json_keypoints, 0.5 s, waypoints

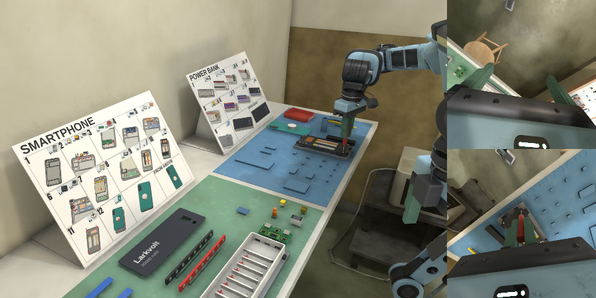R 318 -267 916, -1 0 -100, 67 74 0, 11. L 290 389 1041, 0 0 -100, -25 97 0, 110. Base. Camera 529 855 1418, 16 -87 -46, -98 -17 0
{"right": {"points": [318.7, -267.7, 1036.3, 307.4, -279.0, 916.3, 328.3, -255.7, 916.2]}, "left": {"points": [290.0, 389.2, 1160.9, 273.1, 452.2, 1041.1, 306.2, 326.5, 1040.8]}, "base": [0.0, 0.0, 0.000]}

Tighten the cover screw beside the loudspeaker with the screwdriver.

{"right": {"points": [317.4, -266.8, 1035.2, 305.4, -264.4, 915.2, 328.8, -268.9, 915.1]}, "left": {"points": [290.4, 389.0, 1160.8, 273.4, 452.0, 1041.0, 306.5, 326.3, 1040.7]}, "base": [0.0, -0.1, 0.000]}
